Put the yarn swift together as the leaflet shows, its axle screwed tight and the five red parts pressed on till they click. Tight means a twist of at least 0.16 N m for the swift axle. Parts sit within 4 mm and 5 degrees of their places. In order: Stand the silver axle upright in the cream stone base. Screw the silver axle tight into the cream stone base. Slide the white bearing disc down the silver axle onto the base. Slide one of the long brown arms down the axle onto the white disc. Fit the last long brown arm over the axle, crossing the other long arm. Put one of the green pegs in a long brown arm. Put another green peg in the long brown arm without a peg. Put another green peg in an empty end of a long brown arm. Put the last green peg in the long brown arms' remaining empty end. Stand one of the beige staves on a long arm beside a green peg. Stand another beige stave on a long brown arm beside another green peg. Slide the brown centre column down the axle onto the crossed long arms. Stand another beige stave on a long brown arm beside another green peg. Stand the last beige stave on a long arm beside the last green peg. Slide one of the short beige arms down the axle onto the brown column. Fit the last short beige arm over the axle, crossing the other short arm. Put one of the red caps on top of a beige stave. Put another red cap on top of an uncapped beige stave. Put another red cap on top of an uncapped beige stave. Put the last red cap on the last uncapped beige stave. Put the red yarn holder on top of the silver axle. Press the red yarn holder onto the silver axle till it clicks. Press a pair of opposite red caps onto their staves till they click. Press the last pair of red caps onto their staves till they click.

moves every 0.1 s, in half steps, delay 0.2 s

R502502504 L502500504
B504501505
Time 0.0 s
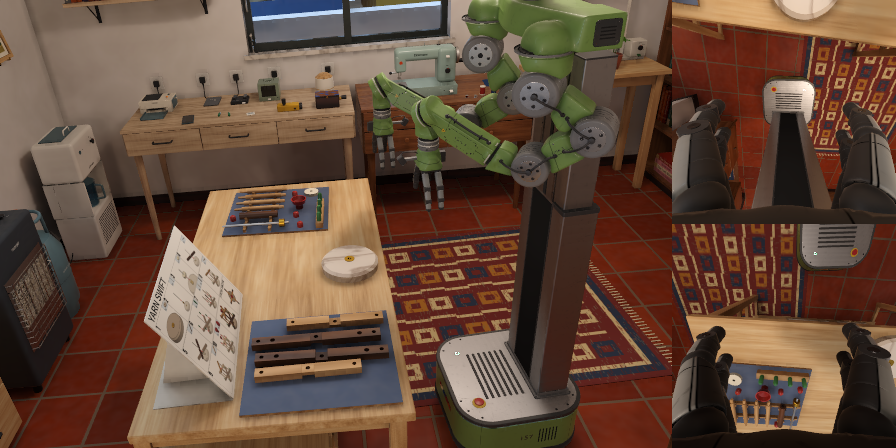C530 R529703720499600500511500401126t518426647i518574647m482574647r482426647e596669699 L554696628500600501489499599126t518574647i518426647m482426647r482574647e617661597

L499502504 B514503519
B527505537
B538508553
B545510562
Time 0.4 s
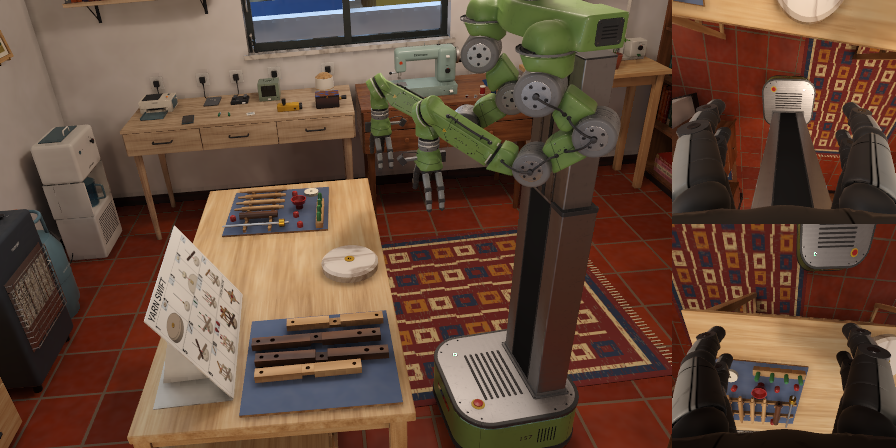C530 R522703714499600500516500401126t518426647i518574647m482574647r482426647e589669695 L552695623499600500484500599126t518574647i518426647m482426647r482574647e615661595

B548511565
B546510563
B539508553
B528506539
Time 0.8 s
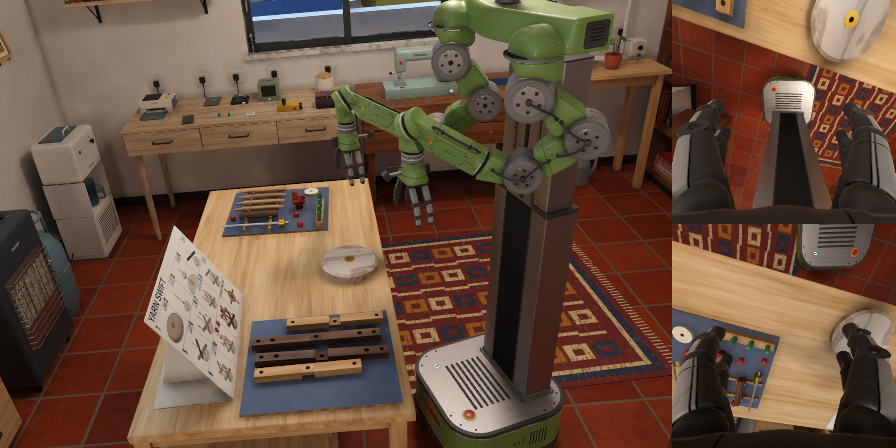C530 R486705681501600500536500407126t518426647i518574647m482574647r482426647e563669680 L534697598501600501464500593126t518574647i518426647m482426647r482574647e607661586

B514503520
hold
R511498508
hold
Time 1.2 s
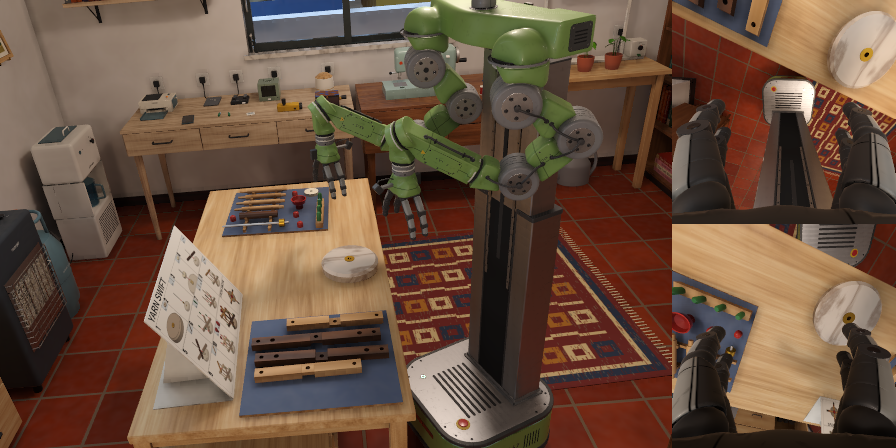C530 R483703671499600501540501409126t518426647i518574647m482574647r482426647e557668672 L536696591500600501459499591126t518574647i518426647m482426647r482574647e608661581

hold
hold
hold
hold
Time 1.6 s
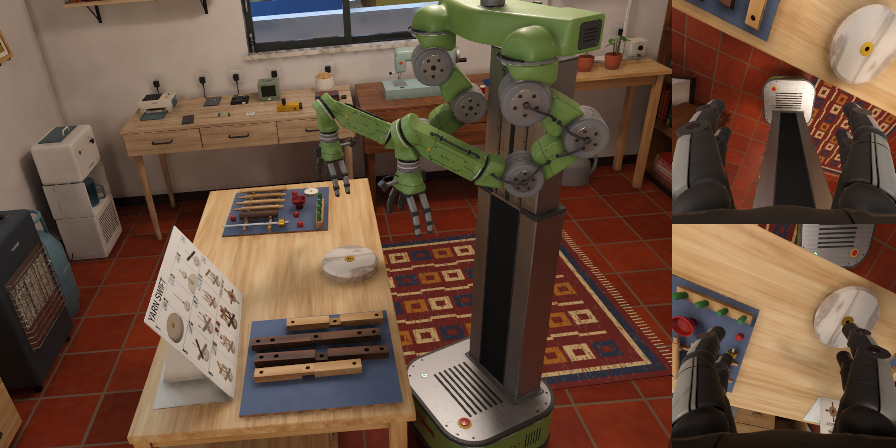C530 R482704673500600500540500409126t518426647i518574647m482574647r482426647e555669673 L535696593500600500459500591126t518574647i518426647m482426647r482574647e607661582

hold
hold
hold
R477500508498492499500t500504500i500496500m500496500r500504500 L498498482500490503500
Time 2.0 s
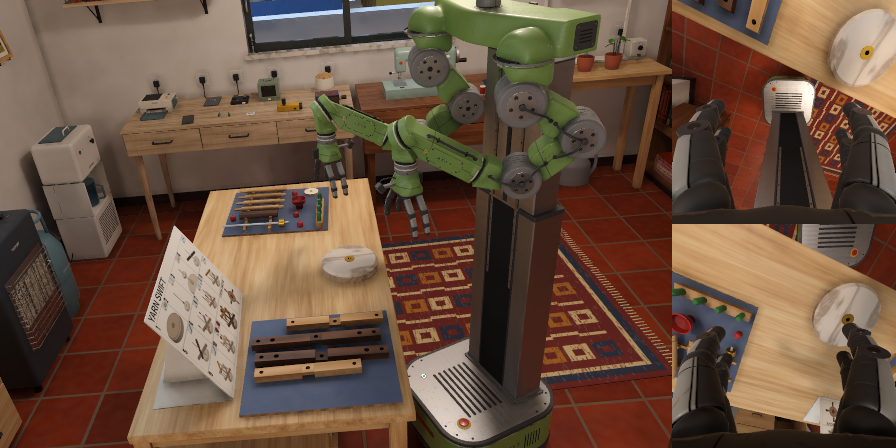C530 R482703672499600500540501409126t518426647i518574647m482574647r482426647e556668672 L535696592500600501459499591126t518574647i518426647m482426647r482574647e607661581

R447498509500480497500t500509500i500491500m500491500r500509500e441480500 L492496457503476507500
R414494507501466496500t500512500i500489500m500489500r500511500e407464499 L475502445506454512500
R390494505502454494500t500510500i500489500m500489500r500511500e384462498 L456512448507438517500e485526504
R372490507502442494500t500507500i500489500m500489500r500511500 L444522455509428519500
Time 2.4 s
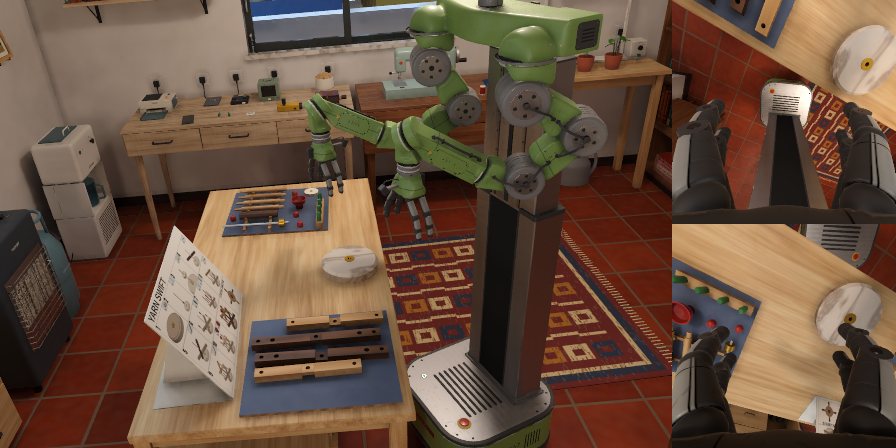C530 R470703674503600500555499417110t518437647i518563647m482563647r482437647e546665673 L531696583493600503440493579126t518574647i518426647m482426647r482574647e607664582

R365486506502436494500t500505500i500489500m500489500r500511500 L439526461511426523500
R368486506502436497500t500505500i500489500m500489500r500511500e367422490 L443526466511430523500
R373486505502436497500t500506500i500489500m500489500r500511500 L449522468511432523500
R386488504502434497500t500507500i500489500m500489500r500511500 L456514466512436521500
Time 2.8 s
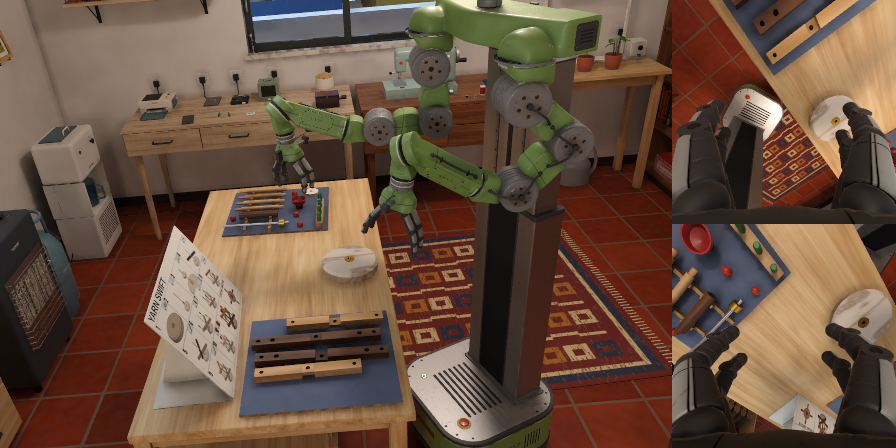C530 R446701674508600504583495444092t518444647i518551647m482551647r482449647e518652673 L519700575479598504413479544126t518574647i518426647m482426647r482574647e603674582

R394488507502434497500t500508500i500489500m500489500r500511500 L459508461513438519500
R404488510504434495500t500509500i500489500m500489500r500511500 L463502456515438521500
R419486513504434495500t500509500i500488500m500488500r500512500 L471492447515440521500
R434486517503436492500t500509500i500488500m500488500r500512500 L480482439515440521500
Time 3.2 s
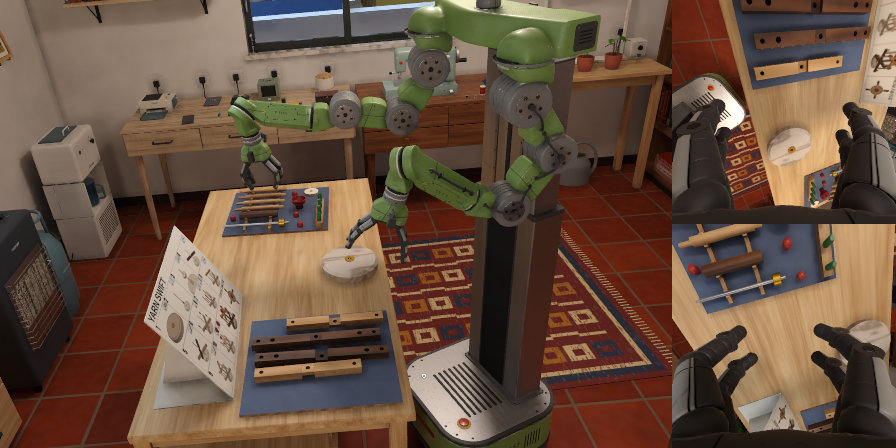C530 R423699675512599510599490487069t518454647i518538647m482538647r482462647e494637672 L510702565464593500407464499126t518574647i518426647m482426647r482574647e599683581

R452484525504432491500t500509500i500487500m500487500r500513500 L491468420516436522500
R469482532505426489500t500512499i500488499m500488499r500512499 L500456404518432523500
R492484539505420489500t500512499i500494499m500494499r500506499 L514446394518432523500
R513482544505420486500t500512500i500496500m500496500r500504500 L528440392518434523500e468506469
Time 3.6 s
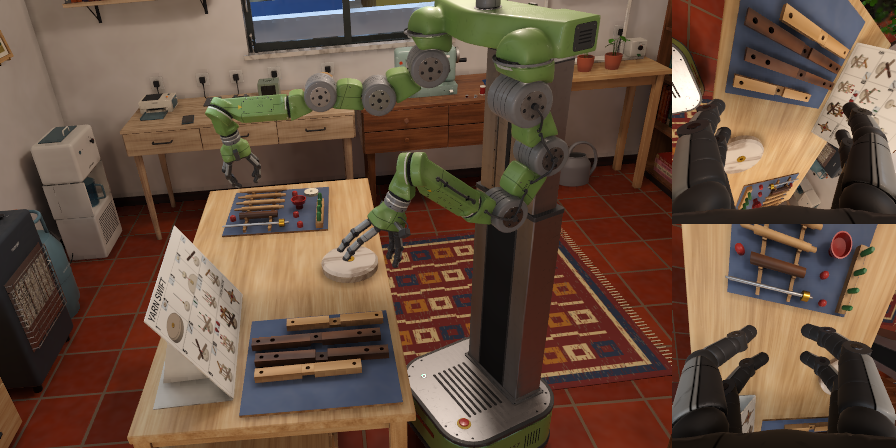C530 R411696680514597519592480534042t518466647i518524647m482524647r482476647e481623672 L506696548452587493424454453126t518574647i518426647m482426647r482574647e597685580

R537484551506422485500t500503500i500498500m500498500r500503500 L540436396516440522500
R555488554507426483500i500500501m500500501r500500501 L545436399516444519500
R563498550506428482500t500504500i500499500m500499500r500501500 L551434401516446519500
R549494545504430484500t500505500 L558430399516444519500
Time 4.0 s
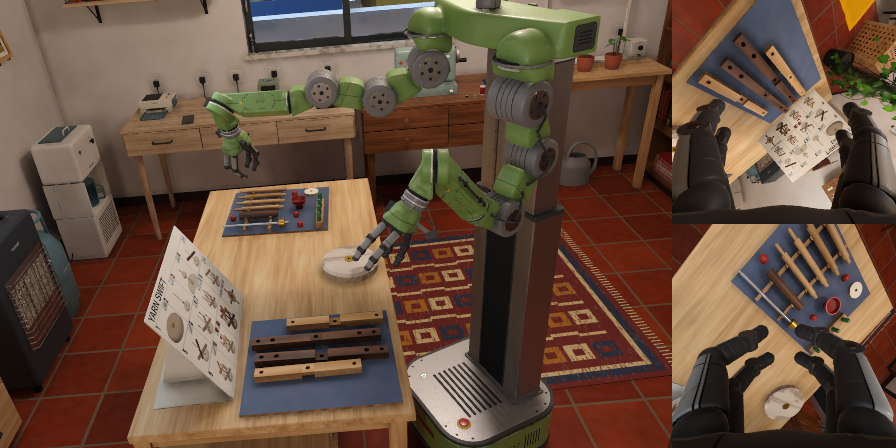C530 R416692690510595529557470577030t518474646i518520647m482520647r482480647e488627673 L513683525444581481460454421126t518574647i518426647m482426647r482574647e594685575

R516500536502436487500t500505500 L564428401517442517500
R477504525500446490500t500505498i500490497m500490497r500510497 L569430404519442518500
R454502519499460494500t500502500i500499500m500499500r500500499 L576436412518440520500
R452500515500474497500i500502500m500502500r500498500 L584442418518436520500
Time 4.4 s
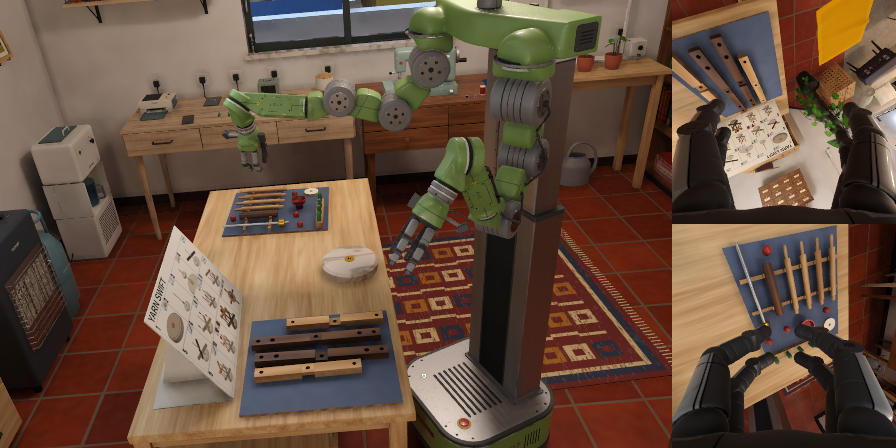C530 R418691697503594534510466593018t518481646i518515646m482515646r482485646e495632675 L529666500444576467508465407126t518574647i518426647m482426647r482574647e591681564

R469498512500486500500t500499501 L594446425518432520500
L601450432518428520500
L607454437515428521500
R506498502 L610456439512428521500
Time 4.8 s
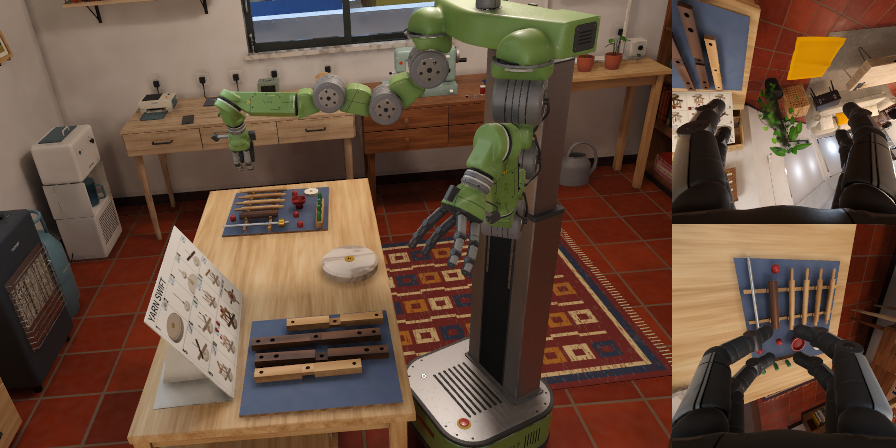C530 R411691699502594534501465594023t518481646i518519646m482519646r482481646e489629676 L545657485451573453550479416126t518574647i518426647m482426647r482574647e593676555

L601462435509434521500e512476459
L585466430506442519500
L559472439502458514500
L535480454500474507500
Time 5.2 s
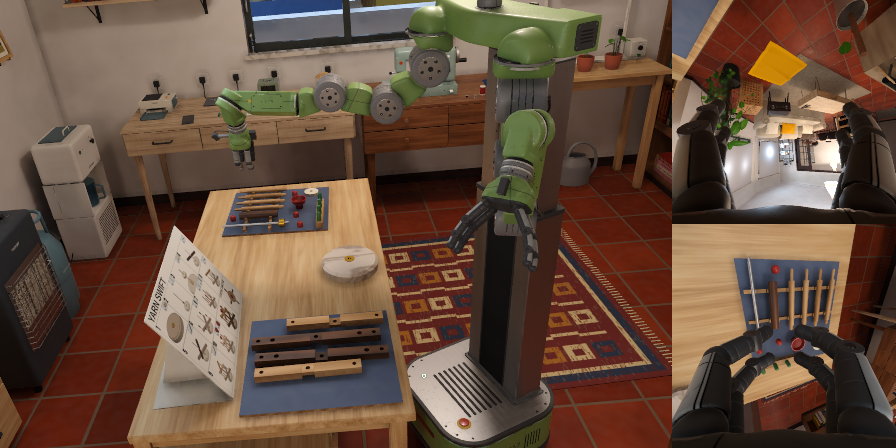C530 R412690699501594534502466594023t518481646i518520646m482520646r482481646e489628676 L567649471465571439585496447126t518574647i518426647m482426647r482574647e597671548

L516486474499488504500
L507492493499496502500
hold
hold
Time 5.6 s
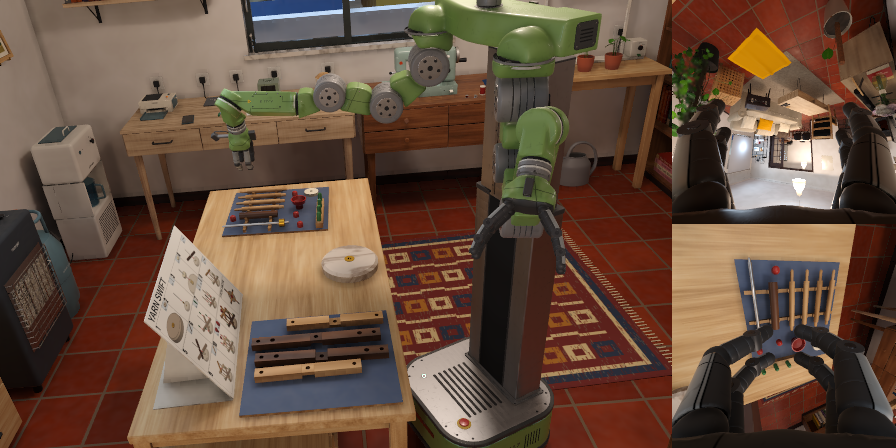C530 R411691699501594534502466594023t518481646i518520646m482520646r482481646e489628676 L571646463470570435591500458126t518574647i518426647m482426647r482574647e597669543

hold
R505506504 L501504506
R504514501e489508487 L499512504e491514489
R504526501e489520487 L502524504e491526489
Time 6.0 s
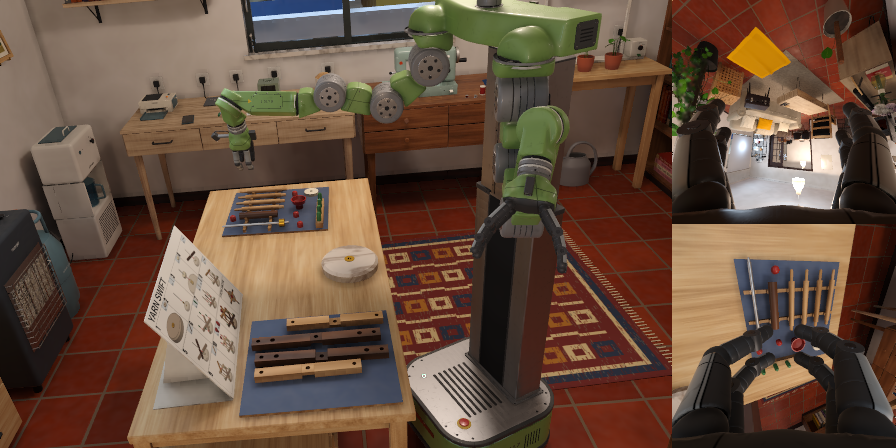C530 R412691699501594534502466594023t518481646i518520646m482520646r482481646e489628676 L572646463470570435591500458126t518574647i518426647m482426647r482574647e597669543

R505536504e490530490 L502534504e491536489
R505544504e490538490 L502542504e493544493
R505554504e490544490 L503552507e492552494
R505554504e488546489 L503550507e493552493
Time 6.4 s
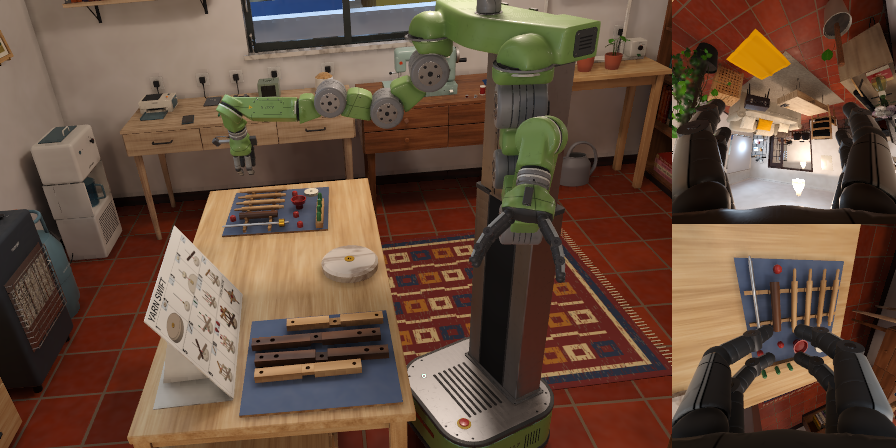C530 R412698699501594534502466594023t518481646i518520646m482520646r482481646e489635676 L571653463470570435591500458126t518574647i518426647m482426647r482574647e597676543

R505550504e490544490 L502546504e493548490
R503544502e490542490 L502542504e493544490
R506546502e490540490 L502544504e493546490
R505546504e490540490 L504544505e493546490
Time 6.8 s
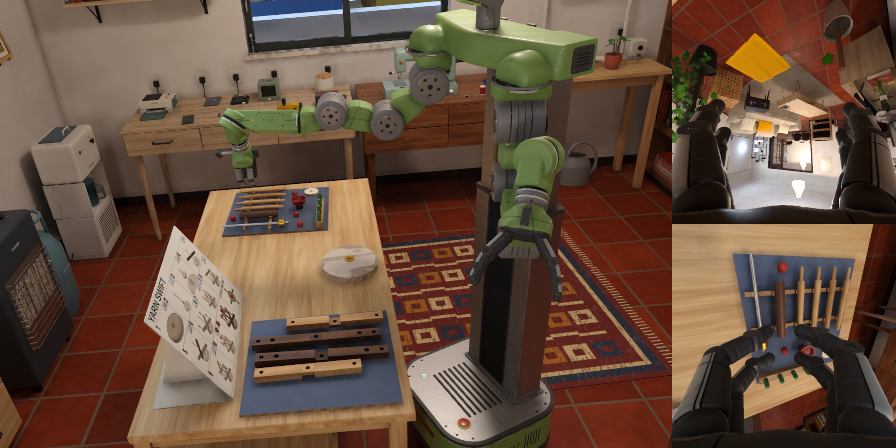C530 R412708699501594534502466594023t518481646i518520646m482520646r482481646e489645676 L571663463470570435591500458126t518574647i518426647m482426647r482574647e597686544

R505548504e490542490 L502544504e493546490
R503542502e490540490 L502540504e493544490
R503542502e490538490 L501540506e493544490
R503544502e490538490 L503542507e493544490
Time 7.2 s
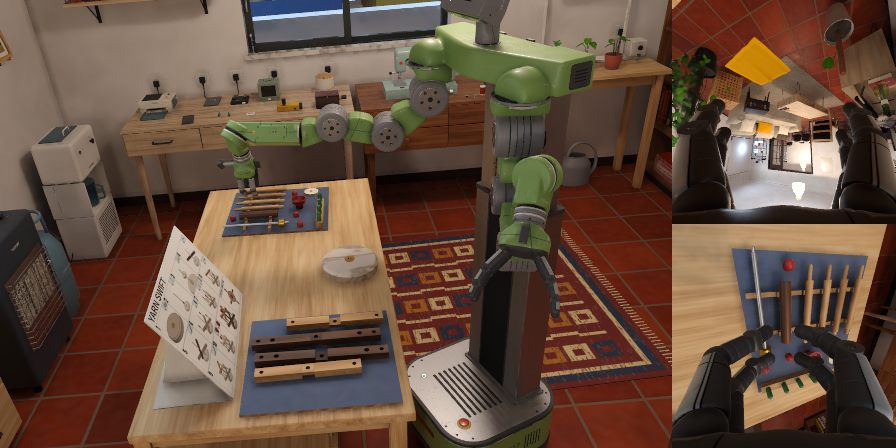C530 R412718699501594534502466594023t518481646i518520646m482520646r482481646e489654676 L571673463470570435591500458126t518574647i518426647m482426647r482574647e597695543

R505546504e490542490 L504544505e493546490
R505544504e490542490 L502542504e493544490
R505542504e490538490 L502540504e493542490
R504542501e490538490 L502540504e493542490
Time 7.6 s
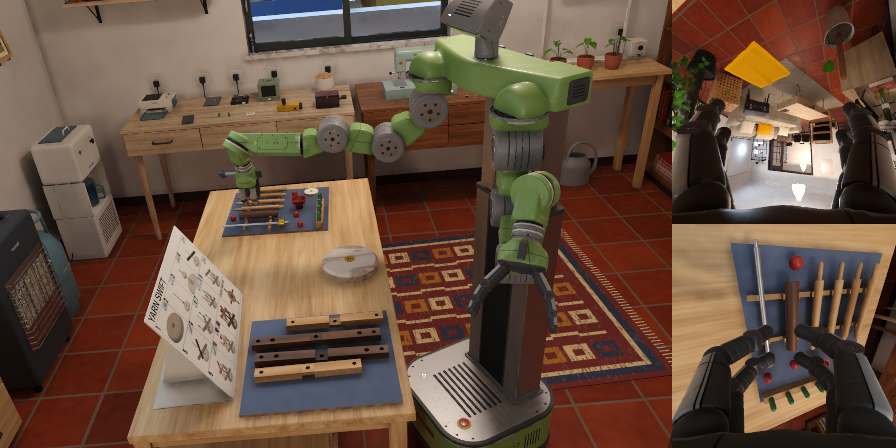C530 R412726699501594534502466594023t518481646i518520646m482520646r482481646e489663676 L571682463470570435591500458126t518574647i518426647m482426647r482574647e597704543

R504542501e490538490 L502540504e493542490
R505544504e490538490 L502540504e493542490
R505542504e491538491 L502540504e493542493
R505538504e491536491 L501536506e493540490
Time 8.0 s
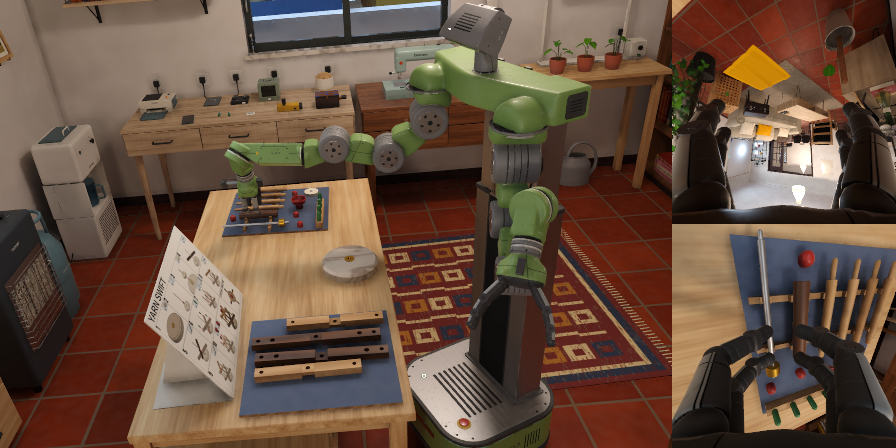C530 R412736699501594534502466594023t518481646i518520646m482520646r482481646e489672676 L571691463470570435591500458126t518574647i518426647m482426647r482574647e597713543

R503530502e490530490 L501528506e492534484
R503520502e490518490 L502516504e493522485
Re490508490
hold
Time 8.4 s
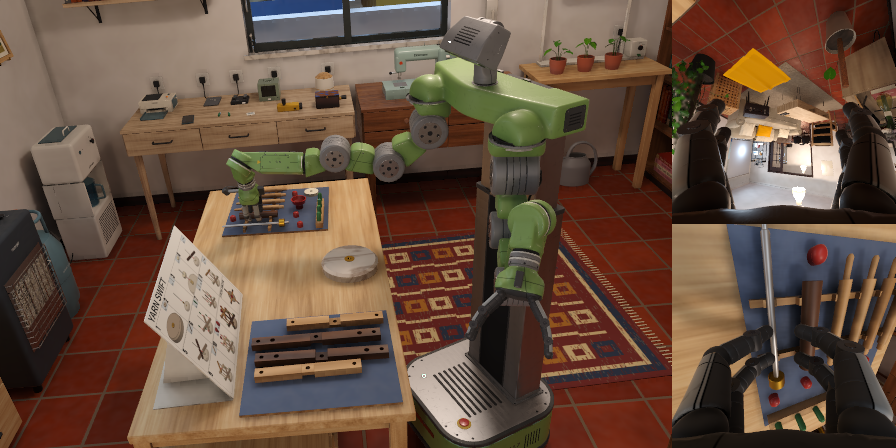C530 R412741699501594534502466594023t518481646i518520646m482520646r482481646e489679676 L571696463470570435591500458126t518574647i518426647m482426647r482574647e597720542

hold
hold
hold
R503512500
R501522498e491514489
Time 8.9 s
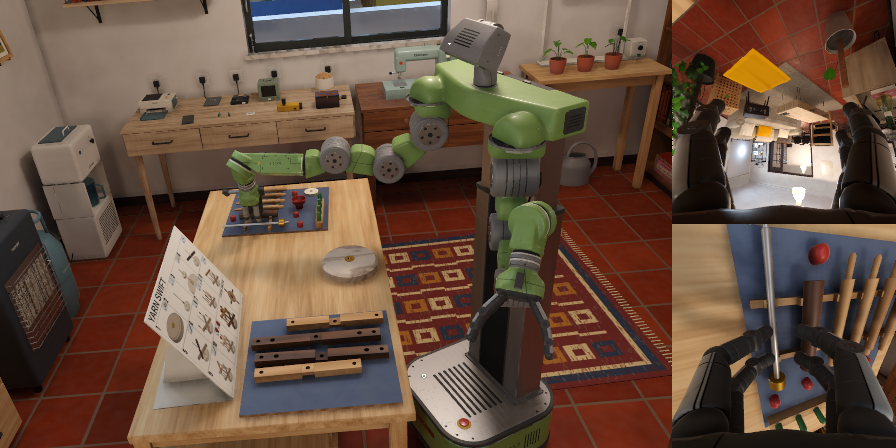C530 R412741699501594534502466594023t518481646i518520646m482520646r482481646e489679676 L571696463470570435591500458126t518574647i518426647m482426647r482574647e597720542

R502530497e491528489
R503532500
R504530501
R503524502
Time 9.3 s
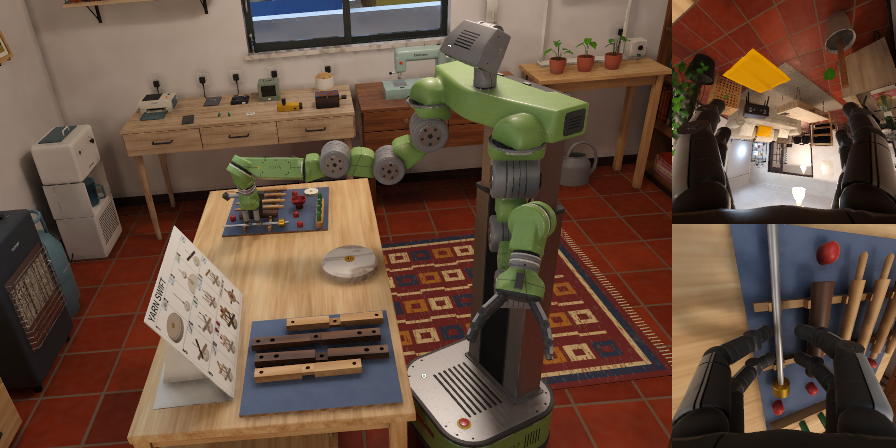C530 R411746698501594534502466594023t518481646i518520646m482520646r482481646e489684676 L571696463470570435591500458126t518574647i518426647m482426647r482574647e597720542

R505514504
hold
R503502502
hold
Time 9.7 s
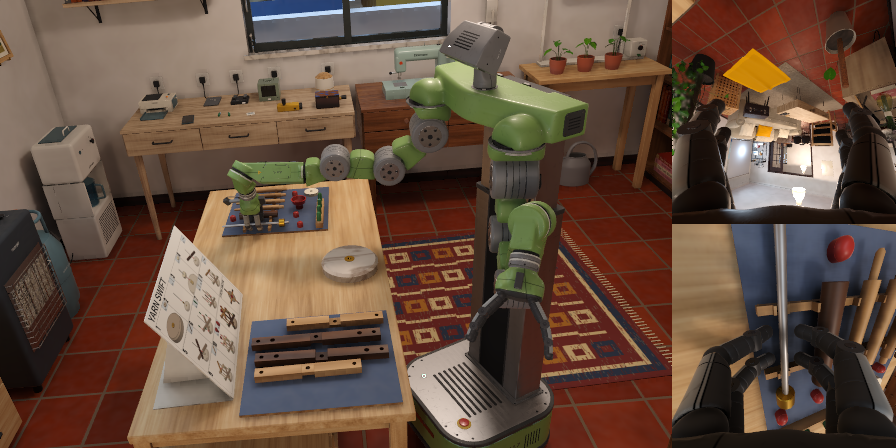C530 R411749698501594534502466594023t518481646i518520646m482520646r482481646e489685676 L571696463470570435591500458126t518574647i518426647m482426647r482574647e597720542

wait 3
R506502505
hold
hold
R506502502
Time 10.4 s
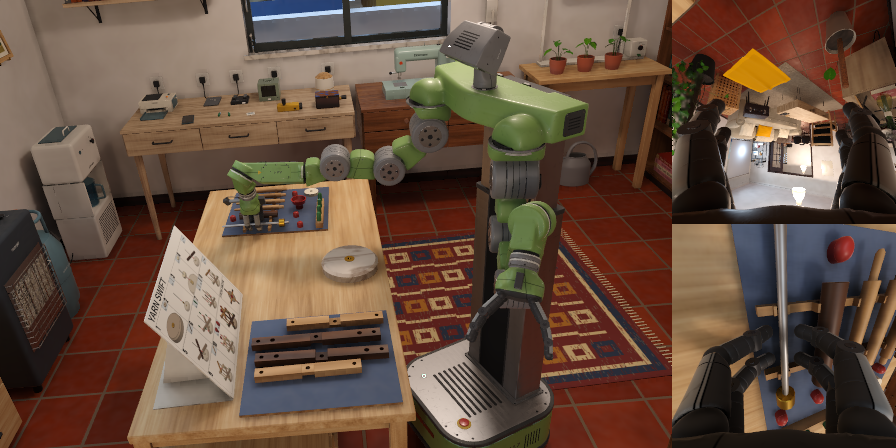C530 R412750698501594534502466594023t518481646i518520646m482520646r482481646e489686676 L571696463470570435591500458126t518574647i518426647m482426647r482574647e597720542

hold
hold
R503502502t500505500i500496500m500496500r500504500
hold
Rt500505500i500496500m500496500r500504500
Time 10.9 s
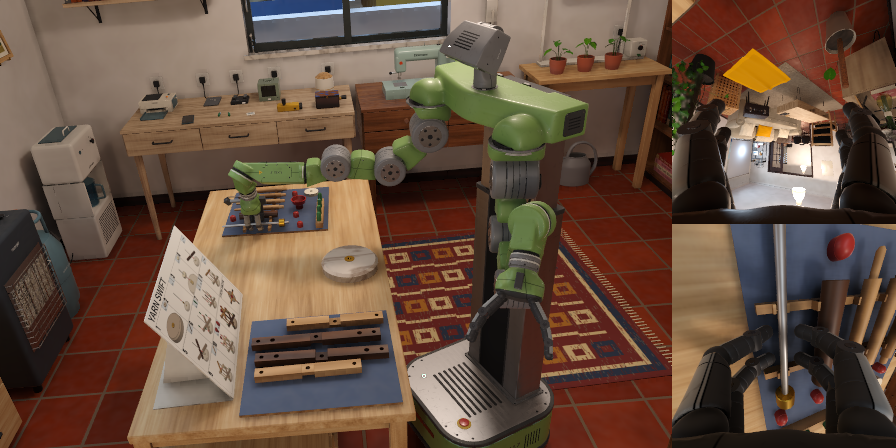C530 R412750698501594534502466594021t518482646i518519646m482519646r482481646e489686676 L571696463470570435591500458126t518574647i518426647m482426647r482574647e597720542

Rt500505500i500496500m500496500r500504500
Rt500505500i500496500m500496500r500504500
Rt500505500i500496500m500496500r500504500
Rt500499500i500496500m500496500r500504500
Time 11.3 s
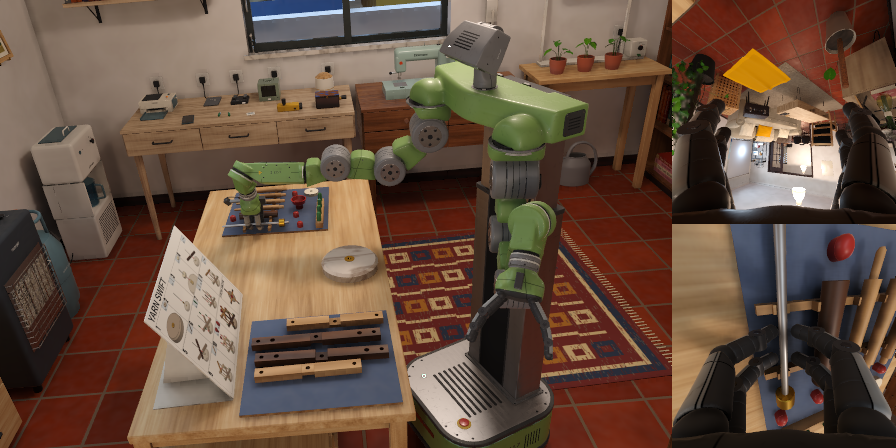C530 R412750698501594534502466594011t518488647i518514646m482514646r482486646e489686676 L571696463470570435591500458126t518574647i518426647m482426647r482574647e597720542

Ri500496500m500496500r500504500
Rt500503499i500499500m500499500r500501500
Rt500510497i500491496m500491496r500509496
Rt500515494i500483491m500483491r500518491
Rt500517492i500478488m500478488r500523488
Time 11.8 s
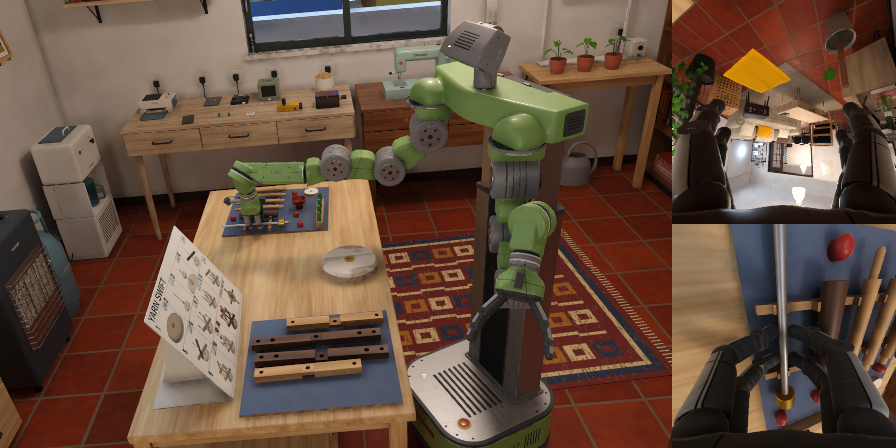C530 R412750698501594534502466594007t518488647i518511647m482511647r482488647e489686676 L571696463470570435591500458126t518574647i518426647m482426647r482574647e597720542

Rr500521489
R505494504
R505480504e494498491
R502468504e493500493
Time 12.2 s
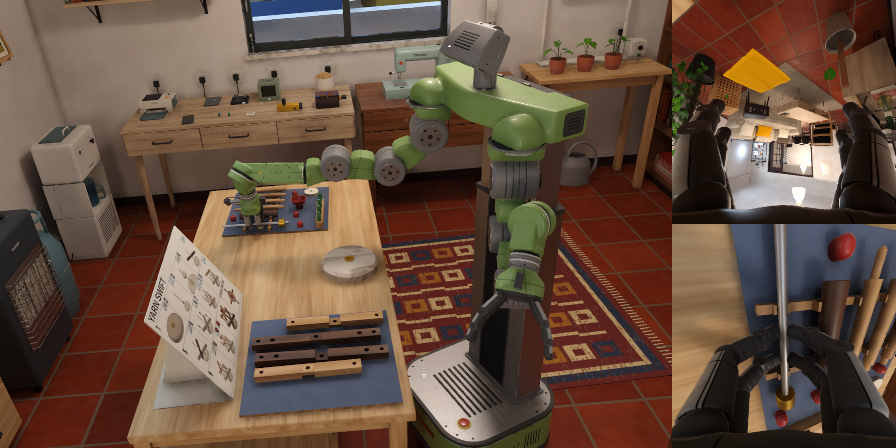C530 R412750698501594534502466594004t518490647i518510646m482510646r482490646e489686676 L571696463470570435591500458126t518574647i518426647m482426647r482574647e597720542

R503462502
R503466502
hold
R504498501498500499500
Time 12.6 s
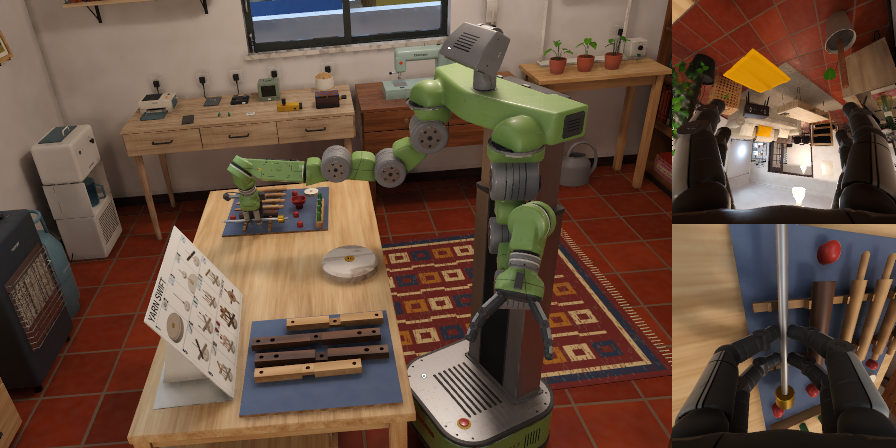C530 R411743699500594534502466594004t518490647i518510646m482510646r482490646e490685676 L571696463470570435591500458126t518574647i518426647m482426647r482574647e597720541

hold
R503500502
R503496502 L504496505
R503490502e493484490 L504490505e493492493
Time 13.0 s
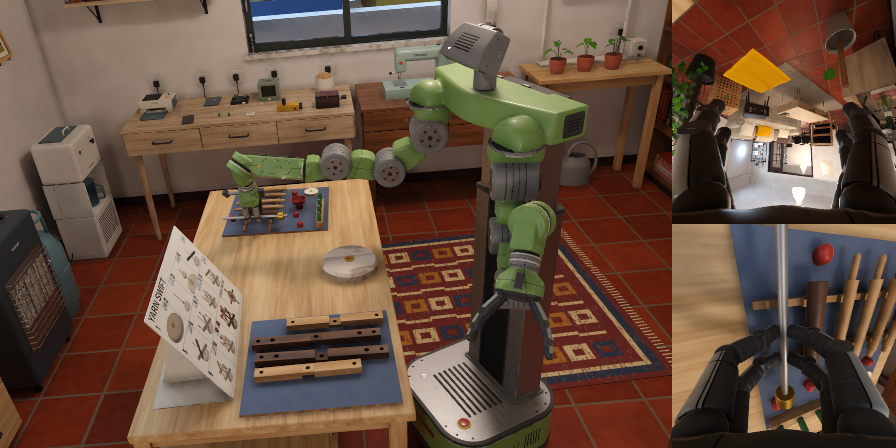C530 R411742698501594534502466594004t518490647i518510646m482510646r482490646e489685676 L571696463470570435591500458126t518574647i518426647m482426647r482574647e597720541

R504480501e493474490 L504480505e493482493
R506468502e493464490 L502468504e493472493
R506460502e493456490 L502460504e493462490
R505452504e490448490 L502450504e491454489
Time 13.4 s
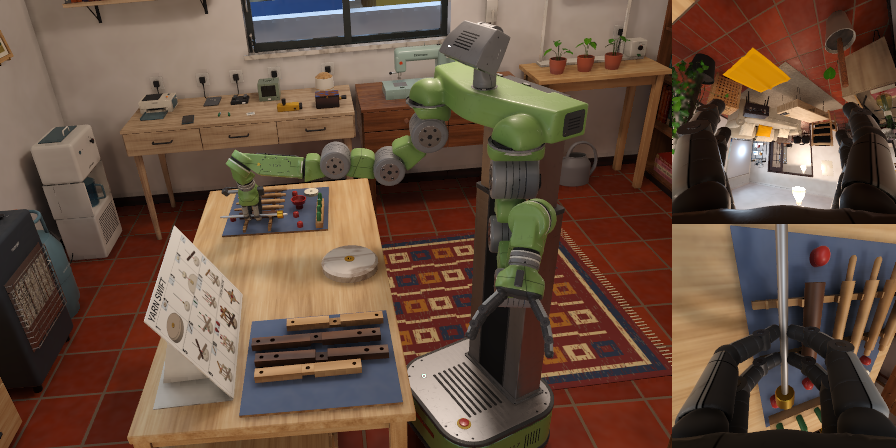C530 R411739698501594534502466594004t518490647i518510646m482510646r482490646e489681676 L571693463470570435591500458126t518574647i518426647m482426647r482574647e597716541

R503444502e490442490 L504442505e492448487
R503446502e490442490 L504444505e492448487
R503452502e490446490 L502452504e493454490
R505458504e493450490 L502456504e491460491
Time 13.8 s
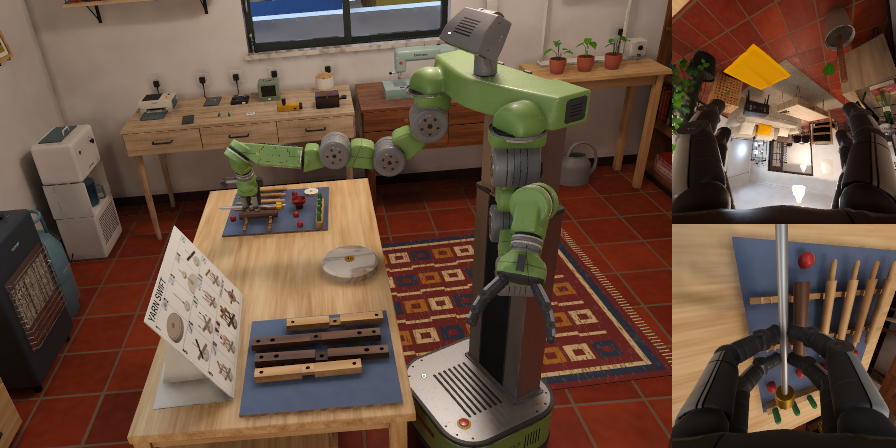C530 R411728698500594534502466594004t518490647i518510646m482510646r482490646e489671676 L571683463470570435591500458126t518574647i518426647m482426647r482574647e597706541

R505456504t500517492i500479490m500480490e493450490 L501454506e491458491
R505456504e491448489 L504454505e493458490
R506456502e491448489 L504454505e493458490
R506454502e491448489 L504452505e493456490
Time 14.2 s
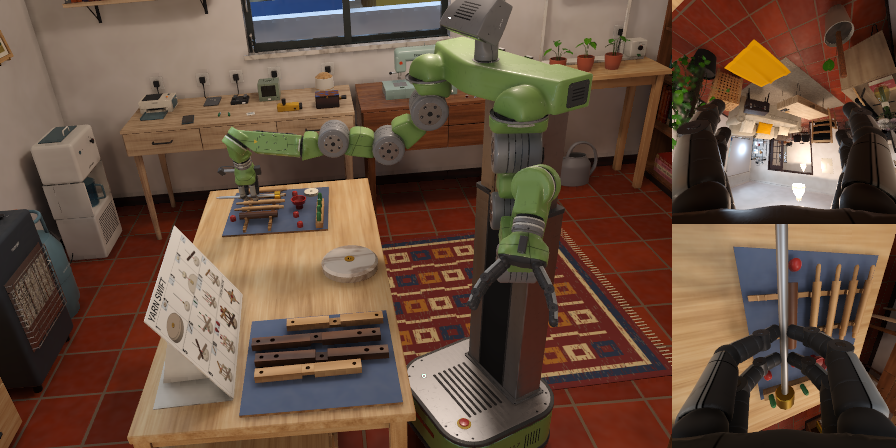C530 R411719698501594534502466594004t518490646i518510646m482510646r482490646e489661676 L571673463470570435591500458126t518574647i518426647m482426647r482574647e597696541

R503454502e491448489 L502452504e493456490
R503454502e490448490 L502454504e493458490
R505454504e491448489 L502454504e493458490
R505456504e491448489 L503454507e493458490
